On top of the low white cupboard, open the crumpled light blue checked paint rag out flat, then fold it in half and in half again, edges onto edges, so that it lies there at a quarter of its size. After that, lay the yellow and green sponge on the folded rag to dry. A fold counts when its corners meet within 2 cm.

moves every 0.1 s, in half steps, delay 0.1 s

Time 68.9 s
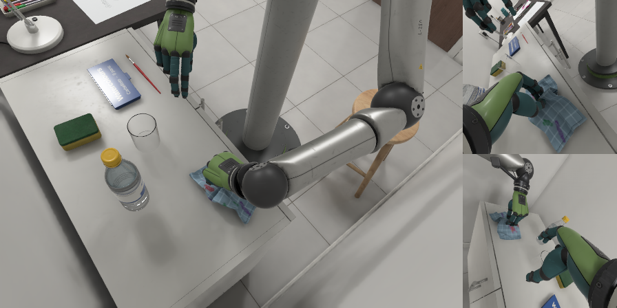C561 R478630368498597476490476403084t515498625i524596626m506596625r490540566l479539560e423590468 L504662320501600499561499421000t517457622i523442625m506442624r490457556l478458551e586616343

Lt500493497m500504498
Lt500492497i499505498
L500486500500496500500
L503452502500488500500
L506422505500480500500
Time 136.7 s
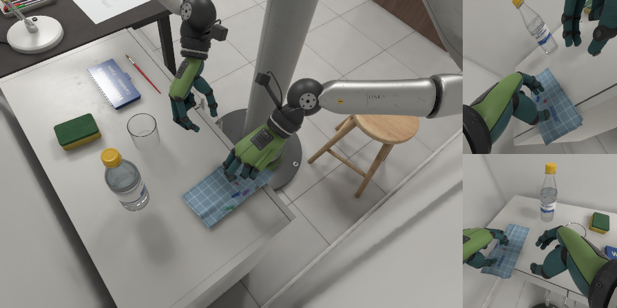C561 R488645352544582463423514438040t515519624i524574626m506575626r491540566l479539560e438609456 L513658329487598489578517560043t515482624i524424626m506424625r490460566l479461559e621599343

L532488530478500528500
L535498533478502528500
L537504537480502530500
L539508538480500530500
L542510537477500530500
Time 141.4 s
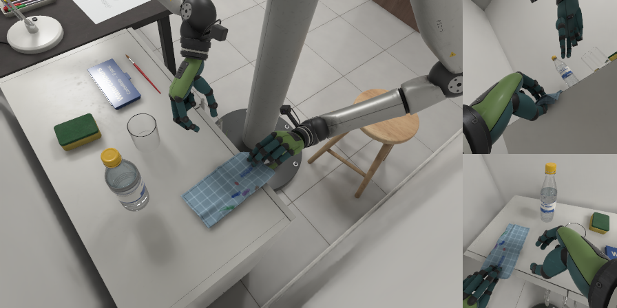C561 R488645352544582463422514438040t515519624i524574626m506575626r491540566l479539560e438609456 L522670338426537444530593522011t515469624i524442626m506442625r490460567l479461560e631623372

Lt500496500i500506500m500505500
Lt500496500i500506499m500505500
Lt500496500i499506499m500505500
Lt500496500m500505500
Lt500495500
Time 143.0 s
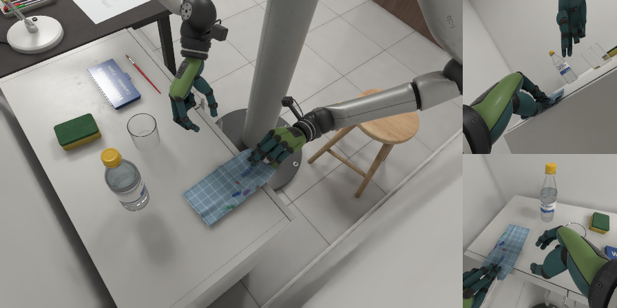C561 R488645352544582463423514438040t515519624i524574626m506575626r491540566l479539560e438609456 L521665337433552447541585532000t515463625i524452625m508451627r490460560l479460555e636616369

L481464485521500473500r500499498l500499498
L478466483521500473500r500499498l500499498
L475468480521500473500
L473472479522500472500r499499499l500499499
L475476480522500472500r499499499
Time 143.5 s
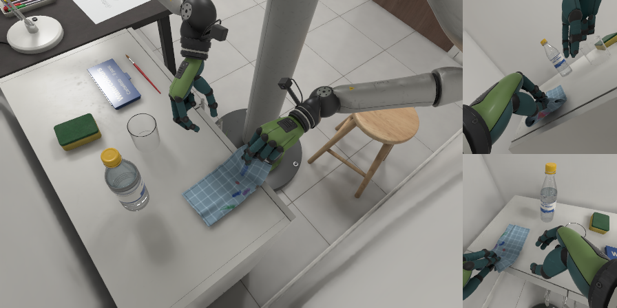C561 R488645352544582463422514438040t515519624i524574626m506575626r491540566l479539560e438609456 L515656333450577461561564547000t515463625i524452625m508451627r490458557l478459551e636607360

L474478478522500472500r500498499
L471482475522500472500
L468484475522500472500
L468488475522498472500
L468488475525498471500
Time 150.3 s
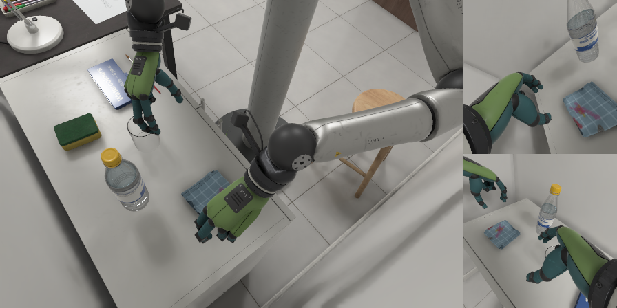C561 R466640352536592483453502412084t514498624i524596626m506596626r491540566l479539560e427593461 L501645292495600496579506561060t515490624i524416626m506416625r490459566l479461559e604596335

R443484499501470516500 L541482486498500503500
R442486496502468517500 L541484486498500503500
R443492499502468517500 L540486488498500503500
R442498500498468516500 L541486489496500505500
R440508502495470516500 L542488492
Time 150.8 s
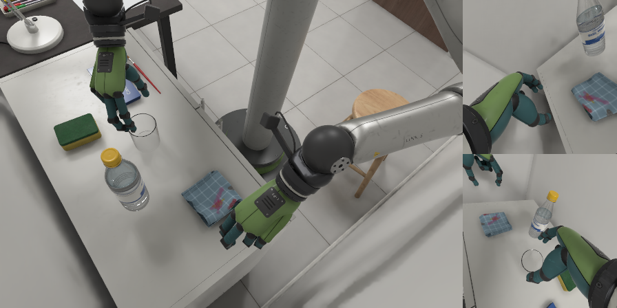C561 R451637352525597493481498402084t514498624i524596626m506597626r491540566l479539560e423583462 L512641289492599493579510561060t515490624i524416626m506416625r490459566l479461559e614591336

R438516502492470517500 L545490494498500503500
R436524504492470517500 L546490493498500503500
R435528505491470515500 L545490494498500503500
R435528505491468515500 L545490494496502505500
R438528505491468515500 L544490496
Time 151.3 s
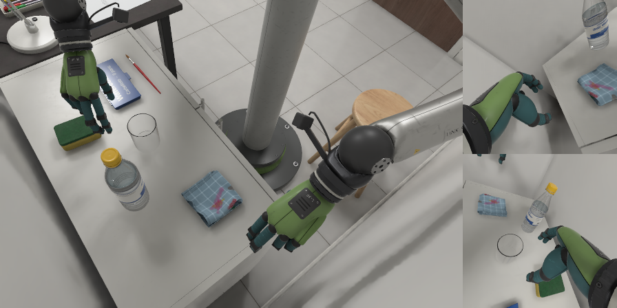C561 R433643353513599492509491401084t514498624i524596626m506597626r491540566l479539560e423585464 L524638287489599490579515560060t515490624i524416626m506416625r490459566l479461559e625583339

R436526504491468515500 L545490494499500504500
R435528505492470517500 L543490493499500504500
R435528505492470517500 L545490494498500503500
R436526504489468517500 L545490494498500503500
R438526505491470515500 L542492495498500503500
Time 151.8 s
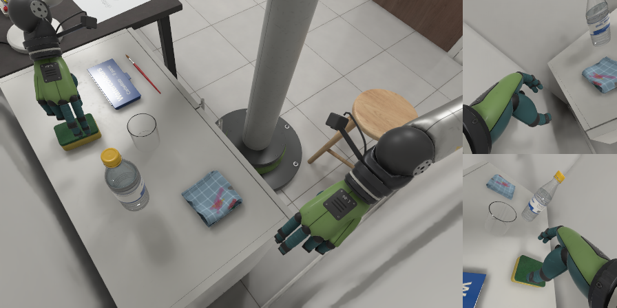C561 R415650354502599486539486409084t514498624i524596626m506597626r491540566l479539560e427592461 L536635285485598488578519559060t515490624i524416626m506416625r490459566l479461559e634573343

R462516503494482511500 L525494497498500503500
hold
hold
hold
R495518504500496500500
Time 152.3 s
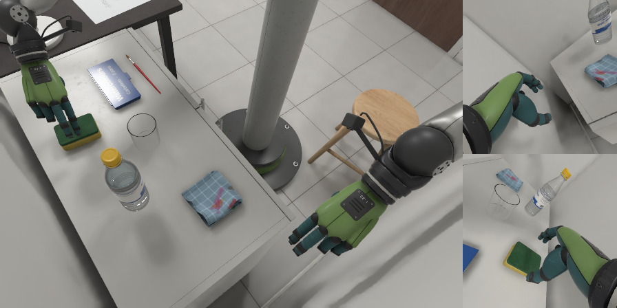C561 R409653355498598483550486414084t514498624i524596626m506597626r491540566l479539560e430594457 L540634285483598487578521559060t515490624i524416626m506416625r490459566l479461559e638567345

R491536508500492500500
R492544507500494500500
R495542504502496501500
R497540500
R500536500
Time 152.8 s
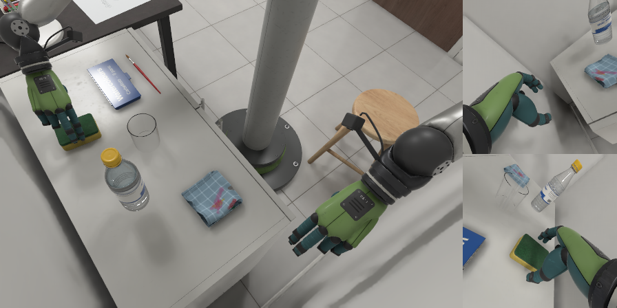C561 R407663356499599483554486417084t514498624i524596626m506597626r491540566l479539560e433597452 L540634285483598487578521559060t515490624i524416626m506416625r490459566l479461559e638567345

R499522502
R500508500
hold
Rt501503500i500499500m500498500
Rt501509500i500493500m500493500
Rt500512500i500489500m500489500
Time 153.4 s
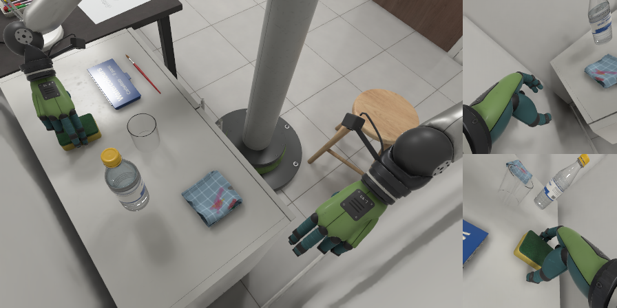C561 R407667356499599483554486417083t515498624i524596626m506596626r491540566l479539560e436599449 L540634285483598487578521559060t515490624i524416626m506416625r490459566l479461559e638567345

Rt500512500i500490500m500489500
Rt500509500i500490500m500489500
Rt500504500i500496500m500495500
Rt500503500i500496500m500495500
Rt500504500i500496500m500496499
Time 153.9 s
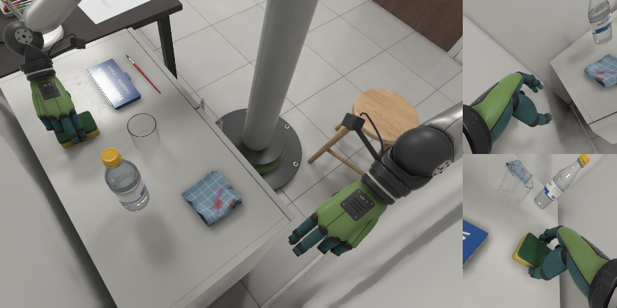C561 R407667356499599483554486417057t515510625i524583626m506582626r491540566l479539560e436599449 L540634285483598487578521559060t515490624i524416626m506416625r490459566l479461559e638567345

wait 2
Rt500505500
Rt500503500
Rt500508499i499496499m500496499r500500498l500500498
Rt501513499i499493499m500493499r500500497l501500497
R500498500t501514499i499493499m500492499
R500482500t501513499i500493500m500492499r500500497l501501497
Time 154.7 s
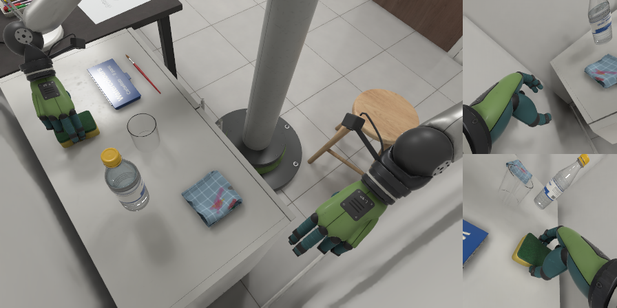C561 R407667356499599483554486417048t515515624i523578625m506578625r491540564l479539557e436599449 L540634285483598487578521559060t515490624i524416626m506416625r490459566l479461559e638567345

R502464501t500510499r500500497e478484521
R508448503t500507499l500500498e469478534
R515438504t500505499r499500497l500500498e467476540
R519430505t500504500i500497500m500497500r499501498e469474540
R521426506t500503500i500498500r499502499l500501500e472470536
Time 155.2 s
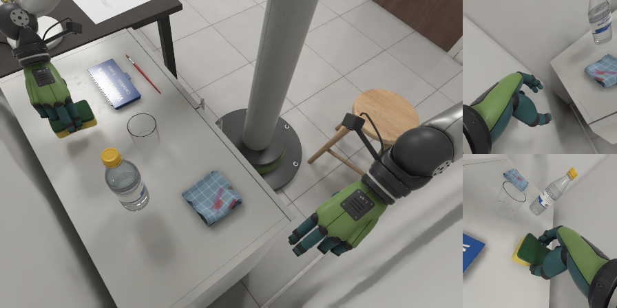C561 R409654357498599483554487417044t515516624i524575626m507575625r490540559l479540554e430595456 L540634285483598487578521559060t515490624i524416626m506416625r490459566l479461559e638567345

R519426508r500501501l500500501e475468532
R518430506t500504499r500500503l500500502e479470524
R512458504i500498499m500497499l500499502e489482514
R504486501t500504500r500500503l500500502e498494503
R500500500l501500502
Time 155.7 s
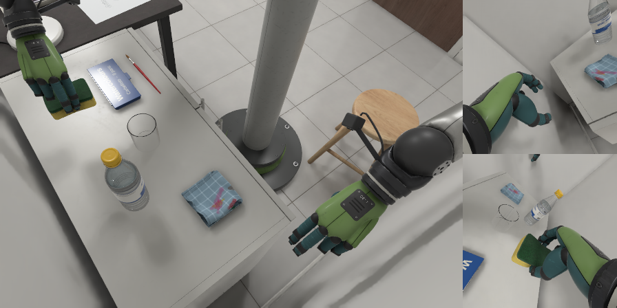C561 R413639358498599483554487417047t515513624i524575625m507575625r490541562l478540556e424587464 L540634285483598487578521559060t515490624i524416626m506416625r490459566l479461559e638567345

Ri500499500r500500502
R508500499m499498500
R544496496498498499500
R583492491498496499500l500499501
R604490490500496500500r500500501
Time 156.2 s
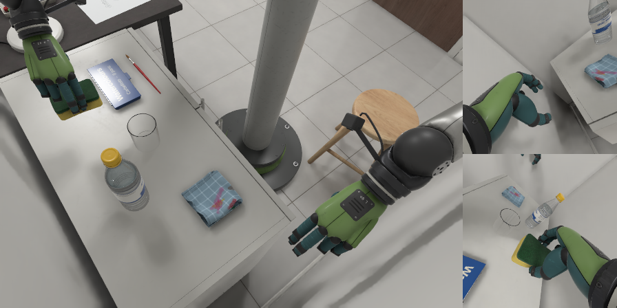C561 R420638357499598482554486417049t515512625i524576625m506576626r490541564l479540558e424588465 L540634285483598487578521559060t515490624i524416626m506416625r490459566l479461559e638567345

R604492490501496498500e497490500
R603492488501496498500t500505500
R602492486500496500500
R599500473500496500500
R593510461
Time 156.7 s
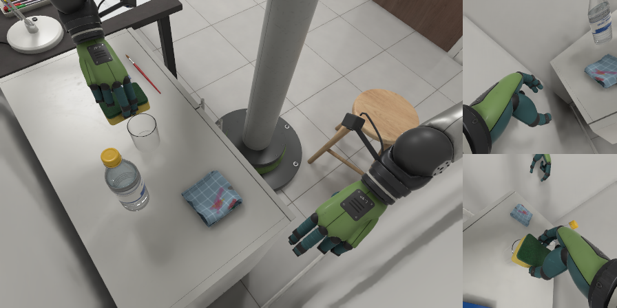C561 R448636354499599483557486419049t515512625i524576625m506576626r490541565l479539559e424586464 L540634285483598487578521559060t515490624i524416626m506416625r490459566l479461559e638567345

R586516451500496500500e528504441
R584520447e536504434
R583520443498498499500e541508433
R584522441498498499500e548510431
R579522437
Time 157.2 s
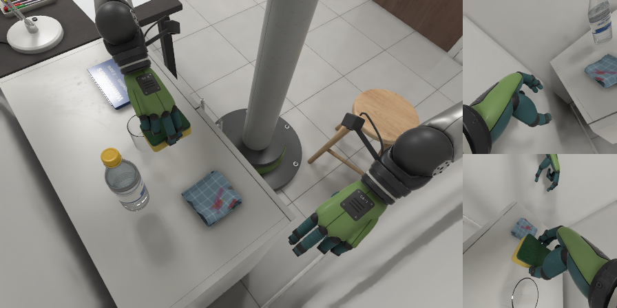C561 R471641339501599483559486421050t515512625i524576625m506576626r490541565l479539559e432588448 L540634285483598487578521559060t515490624i524416626m506416625r490459566l479461559e638567345

R573522432500498500500
R566522425
R561522421
R554522428
R545526439
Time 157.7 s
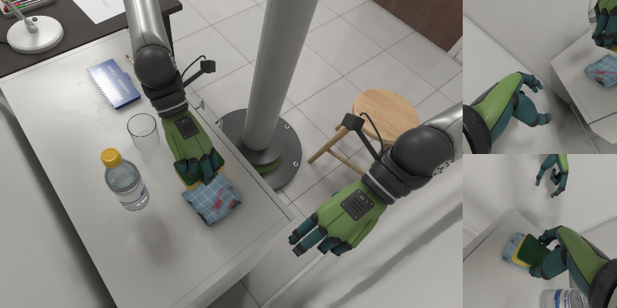C561 R489647320501599484560486421050t515512625i524576625m506576626r490541565l479539559e451591428 L540634285484598487578521559060t515490624i524416626m506416625r490459566l479461559e638567345

R527532462
R512536481
R502538494
R498538499
R500540500499500502500
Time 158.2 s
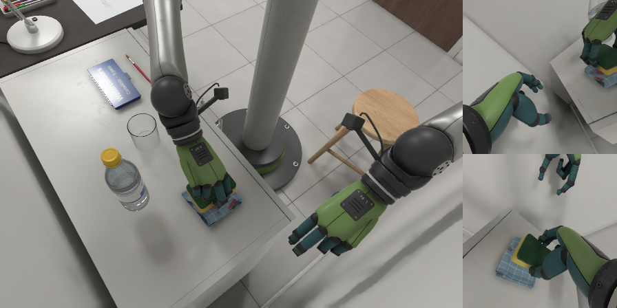C561 R495656313501599484560486421049t515512625i524576625m506576626r490541565l479539559e467595420 L540634285483598487578521559060t515490624i524416626m506416625r490459566l479461559e638567345

R498538499
R500524500
hold
hold
hold
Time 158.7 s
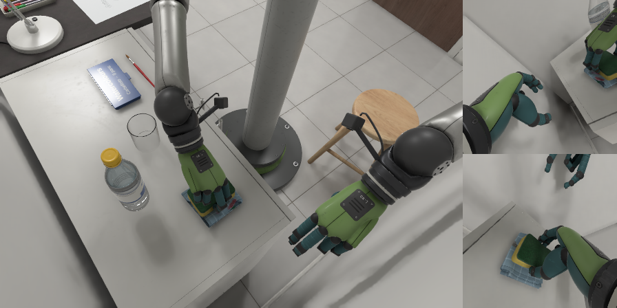C561 R495662313501599483560486422049t515512625i524576625m506576626r490541565l479539559e471598419 L540634285483598487578521559060t515490624i524416626m506416625r490459566l479461559e638567345

Rt500501500i500503501m500503500
R498500499t500492500i500513501m500513500r500500501l500500501
Rt500487500i500518500m500518500
Rt501488499i499515499m500516499
Ri500508499m500508499
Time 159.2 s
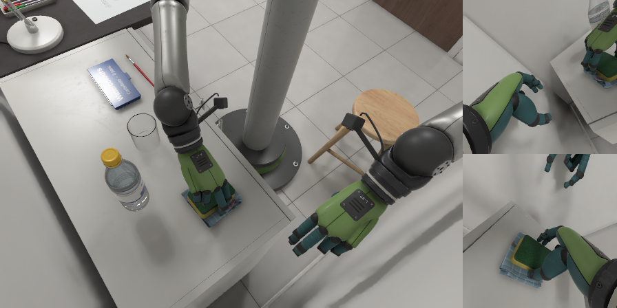C561 R495662312500599483560486422075t515502625i524592626m506592626r490541566l478539559e472598419 L540634285483598487578521559060t515490624i524416626m506416625r490459566l479461559e638567345

R500496500i500502499e490492500
R500474500t500499500
R499452502
R501442506
R499442514
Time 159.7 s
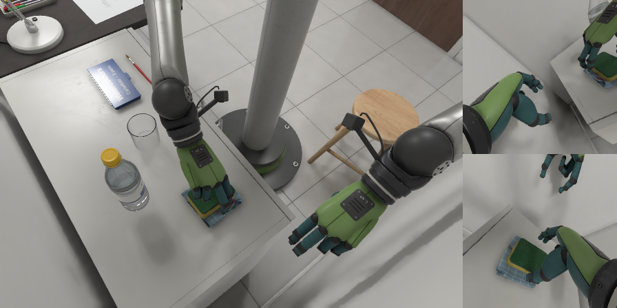C561 R494655313500599483560486421085t515497624i524596625m506597625r490541566l478539559e468595420 L540634285483598487578521559060t515490624i524416626m506416625r490459566l479461559e638567345

R499446534501506498500
R500452556502512497500
R499456573502514497500
R499458583502514497500e417462555
R499458586504514495500
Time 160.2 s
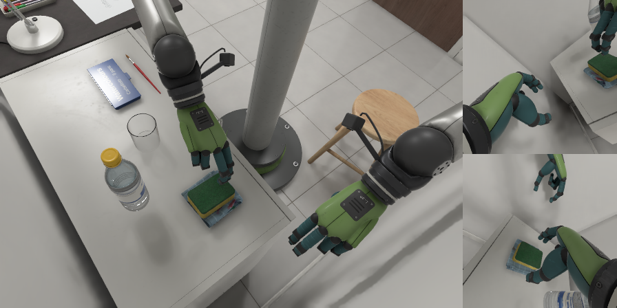C561 R494642326500599483553486416085t515497624i524596625m506597625r490541566l478539559e449588428 L540634285483598487578521559060t515490624i524416626m506416625r490459566l479461559e638567345

R501458587504514495500
R501458587504514495500
R500460578502514497500
R499476547
R499492517
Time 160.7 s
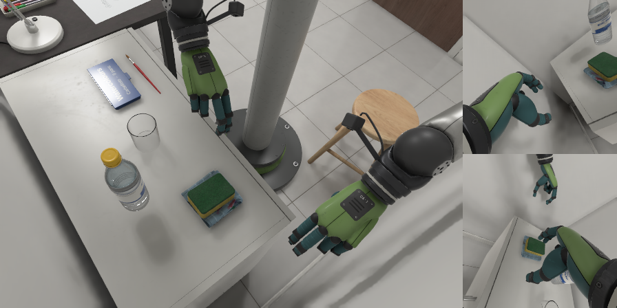C561 R494631348501599484541485410085t515497624i524596625m506597625r490541566l478539559e433581444 L540634285483598487578521559060t515490624i524416626m506416625r490459566l479461559e638567345

R500500500503500500500
hold
hold
hold
R500500500
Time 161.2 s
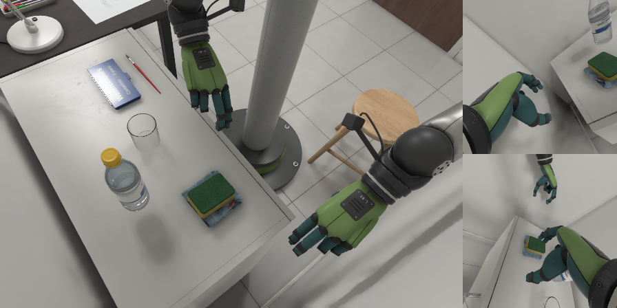C561 R494630349501599485541486410085t515497624i524596625m506597625r490541566l478539559e432581445 L540634285483598487578521559060t515490624i524416626m506416625r490459566l479461559e638567345

hold
hold
hold
hold
hold
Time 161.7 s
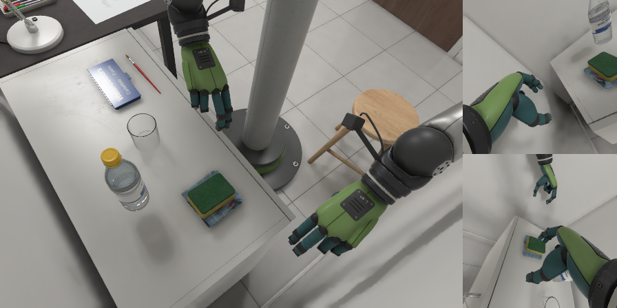C561 R494630349501599485541486410085t515497624i524596625m506597625r490541566l478539559e432581445 L540634285483598487578521559060t515490624i524416626m506416625r490459566l479461559e638567345

done
